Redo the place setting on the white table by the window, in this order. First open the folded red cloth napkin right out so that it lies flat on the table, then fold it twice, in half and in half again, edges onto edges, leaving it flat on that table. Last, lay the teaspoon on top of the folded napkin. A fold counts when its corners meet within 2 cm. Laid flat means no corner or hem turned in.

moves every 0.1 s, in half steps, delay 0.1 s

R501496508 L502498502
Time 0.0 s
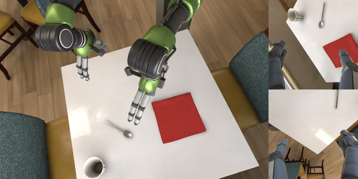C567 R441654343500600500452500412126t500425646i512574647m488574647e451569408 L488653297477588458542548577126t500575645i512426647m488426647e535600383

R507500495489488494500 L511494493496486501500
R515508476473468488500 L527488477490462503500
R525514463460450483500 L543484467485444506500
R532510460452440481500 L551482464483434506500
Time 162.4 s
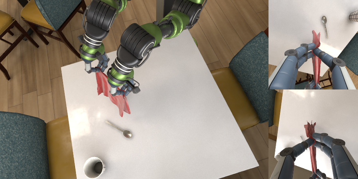C567 R444662339493600493570509571000t500495642i512506645m488506645e465647432 L469662314493599492421489440000t500507645i512497647m488497647e532648391

hold
hold
hold
hold
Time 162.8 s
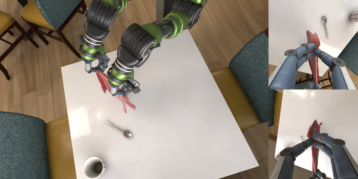C567 R444662339493600493570510571000t500495642i512506645m488506645e465647432 L469662314492599492421489440000t500507645i512497647m488497647e532648391

hold
hold
hold
hold
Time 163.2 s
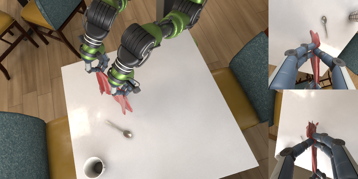C567 R444662339493600493570510571000t500495642i512506645m488506645e465647432 L469662314492599492421489440000t500507645i512497647m488497647e532648391

hold
hold
hold
hold
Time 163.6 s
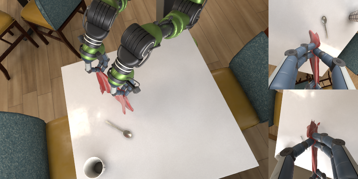C567 R444662339493600493570510571000t500495642i512506645m488506645e465647432 L469662314492599492421489440000t500507645i512497647m488497647e532648391

hold
hold
hold
hold
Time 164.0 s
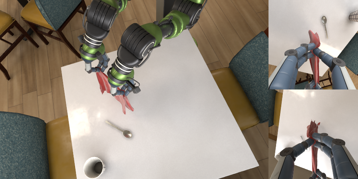C567 R444662339493600493570510571000t500495642i512506645m488506645e465647432 L469662314492599492421489440000t500507645i512497647m488497647e532648391

hold
hold
hold
hold
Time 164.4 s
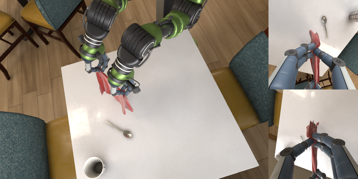C567 R444662339493600493570510571000t500495642i512506645m488506645e465647432 L469662314492599492421489440000t500507645i512497647m488497647e532648391

hold
hold
hold
hold
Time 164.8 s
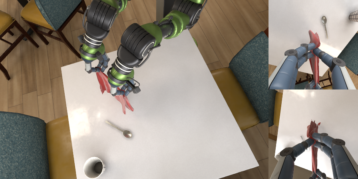C567 R444662339493600493570510571000t500495642i512506645m488506645e465647432 L469662314492599492421489440000t500507645i512497647m488497647e532648391

hold
hold
hold
hold
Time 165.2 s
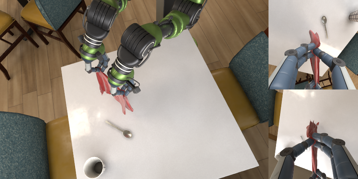C567 R444662339493600493570510571000t500495642i512506645m488506645e465647432 L469662314492599492421489440000t500507645i512497647m488497647e532648391

hold
hold
hold
hold
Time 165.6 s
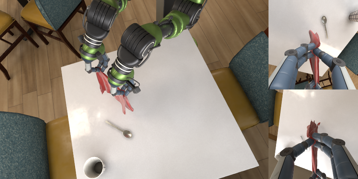C567 R444662339493600493570510571000t500495642i512506645m488506645e465647432 L469662314492599492421489440000t500507645i512497647m488497647e532648391

hold
hold
hold
hold
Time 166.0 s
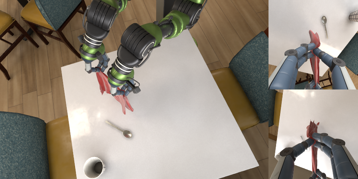C567 R444662339493600493570510571000t500495642i512506645m488506645e465647432 L469662314492599492421489440000t500507645i512497647m488497647e532648391

hold
R507522509497500504500 L509522509497500504500
R514544518493500507500 L516544516493500505500
R525556526491500509500 L525556526491500507500
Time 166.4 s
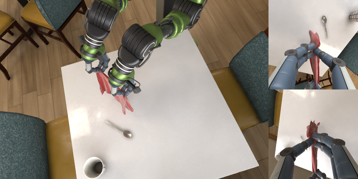C567 R444665340492599492570512571000t500495642i512506645m488506645e466650435 L470666315491599491421487440000t500507645i512497647m488497647e534651394

R530550530491500509500 L529548528491500509500
R536540533491500509500 L536538533491498509500
R542532536491500509500 L542532536490498511500
R547526539491500509500 L549526539493496509500
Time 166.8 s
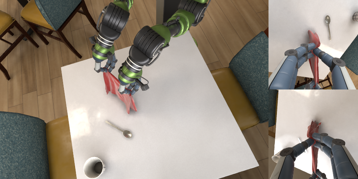C567 R450673345486598486569520570000t500495642i512506645m488506645e470656445 L475673320486598485422480440000t500507645i512497647m488497647e542658403

R553524541493500509500 L555524540493496509500
R557524544493500509500t500522486 L557524542493496509500
R558526546491500509500 L558526546490496511500
R560528548488500511500 L560528548490496511500
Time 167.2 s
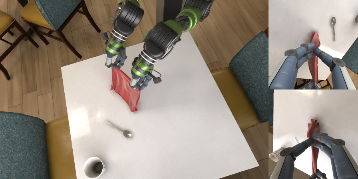C567 R460678352481596481568527568000t500495642i512506645m488506645e474661455 L485678327480596480425472440000t500507645i512497647m488497647e551665415

R560530550488500511500 L562530551490496513500
R560536552490500511500 L562534551490496513500
R560540552490500511500 L562540551490496513500
R559550554488500513500 L560550552490496513500
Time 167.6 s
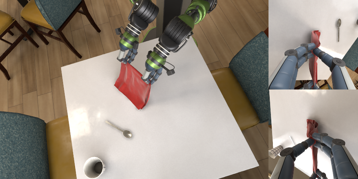C567 R470684361475593474566536566000t500495642i512506645m488506645e476665466 L496684336473593474429463440000t500507645i512497647m488497647e562668432

R559558554488500513500 L560558552488496513500
R557566554488500513500 L557566554488496513500
R556570552488500511500 L558570552490494513500
R552570549491500509500 L554570550492494511500
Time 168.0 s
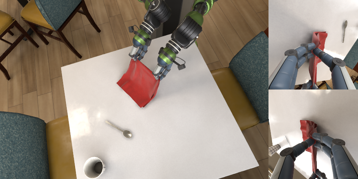C567 R480695370467589468562546563000t500495642i512506645m488506645e476667477 L506695345467588467434453441000t500507645i512497647m488497647e572668451

R550566547491500509500 L552566547492496511500
R548560545493500507500 L548558545493496509500
R547554543493500507500 L547554543495496507500
R539548540 L541548538497496506500
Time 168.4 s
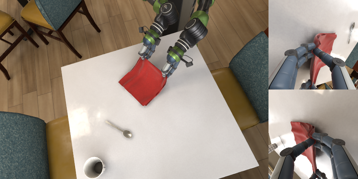C567 R489706378463585463560552561000t500495642i512506645m488506645e475668483 L514706353463585463438447441000t500507645i512497647m488497647e576665465

R534542533497500504500 L534542533497496506500
R525534526 L525534524
R518526519 L518528519
R509516511 L511516510
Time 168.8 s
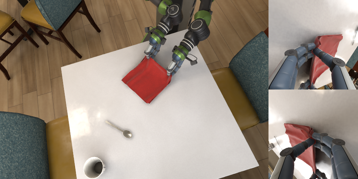C567 R494712382462584462559554560000t500495642i512506645m488506645e475668484 L519712357461584461441445441000t500507645i512497647m488497647e576663470

L505508507
R499502504
hold
hold
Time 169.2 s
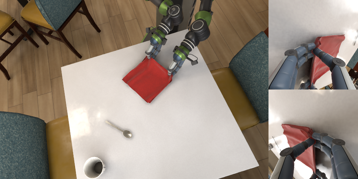C567 R494714383462584462559554560000t500495642i512506645m488506645e475668484 L520714358461584461441445441000t500507645i512497647m488497647e576662472

R500500502 Lt500470480i500524485
Rt500513492i500488493m500488493 L500500500t500479488i500515491m500515491
R501500504t500497500i500503499m500503499 L502500502t500499496i500497497m500497497
R503500504t500485504i500514502m500514502 L503500504t500513500i500484500m500484500
